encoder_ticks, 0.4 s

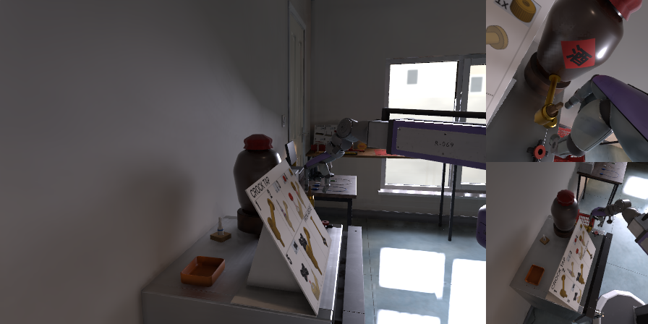R joints 54 92 56 18 -59 -32, 471 -471 1030, 0 -1 -100, 89 -45 0, 28, tips 15 15 122, 15 78 123, 6 36 87, -8 31 78, -19 33 70. Torso joints 711. Base. Camera 594 729 1324, 10 -98 -16, -99 -10 -2
2661,3096,56,2256,1371,1682,28,15,15,122,15,78,123,6,36,87,-8,31,78,-19,33,70,711,0,0,2048

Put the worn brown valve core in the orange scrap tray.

2663,3126,79,2334,1277,1534,12,15,25,122,15,66,123,6,36,86,-8,31,78,-18,33,70,711,0,0,2048
